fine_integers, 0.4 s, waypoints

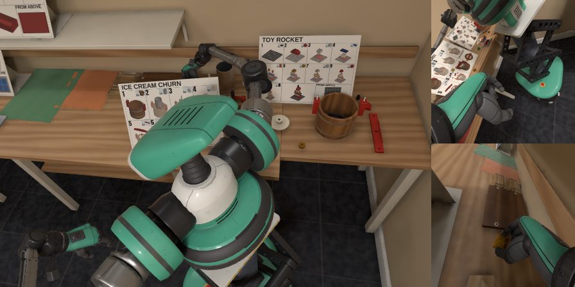R 627 -450 75, -11 22 -97, 98 21 -6, 13, tips 15 28 124, 15 68 125, 6 45 63, -10 42 56, -22 41 51. L 275 316 121, 0 0 -100, 26 97 0, 29, tips 15 -16 124, 15 -77 125, 6 -43 74, -10 -40 66, -22 -39 59. Base. Camera -311 215 1076, 48 -38 -79, -73 -67 -12
62747,-44995,7548,-18370,-22554,-1525,1341,1543,2794,12421,1507,6768,12499,641,4503,6265,-1007,4198,5622,-2160,4138,5091,27543,31620,12126,4104,31126,-25,2923,1512,-1588,12420,1483,-7705,12537,643,-4318,7381,-962,-3989,6579,-2158,-3933,5935,0,0,0

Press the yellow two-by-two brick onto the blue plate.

59991,-46729,17199,-18415,-22712,-1500,0,1946,6488,10798,2171,3081,10792,641,4450,6290,-1061,4246,5577,-2123,4139,5079,27503,31633,12133,4101,31120,-23,2961,1500,-1599,12421,1482,-7695,12537,643,-4406,7322,-965,-3981,6578,-2134,-3924,5880,-5,4,0
